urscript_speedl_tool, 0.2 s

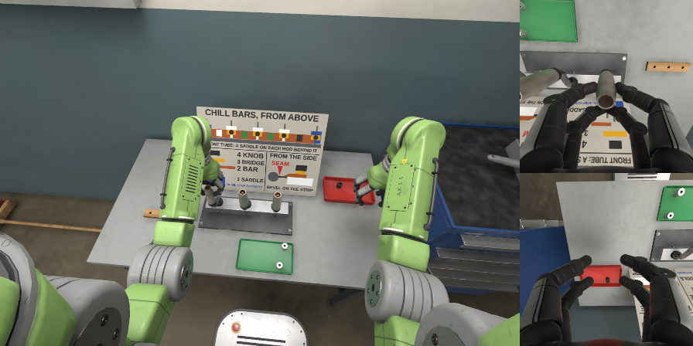R 324 614 342, 0 100 0, -100 0 8, 40, tips 18 -28 147, 18 28 147, -18 28 146, -18 -28 146. L -163 665 405, 0 100 0, -100 0 9, 20, tips 19 17 145, 18 -19 145, -18 -4 146, -18 4 146. Base. Head 5 55. Camera 1638, 0 82 57, 100 0 0

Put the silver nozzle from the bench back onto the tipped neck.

speedl(in_tool([0.002, 0.000, -0.001, 0.00, 0.00, 0.00]), a=5) # right
rq_move(174) # right
set_thumb([0.000, 0.000, 0.000]) # right
set_index([0.000, 0.000, 0.000]) # right
set_middle([0.000, 0.000, 0.000]) # right
set_ring([0.000, 0.000, 0.000]) # right
speedl(in_tool([-0.001, 0.000, 0.008, 0.00, 0.00, 0.00]), a=5) # left
rq_move(244) # left
set_thumb([0.000, 0.000, 0.000]) # left
set_index([0.000, 0.000, 0.000]) # left
set_middle([0.000, 0.000, 0.000]) # left
set_ring([0.000, 0.000, 0.000]) # left
set_base([0.000, 0.000, 0.00])
set_head([0.00, 0.00])
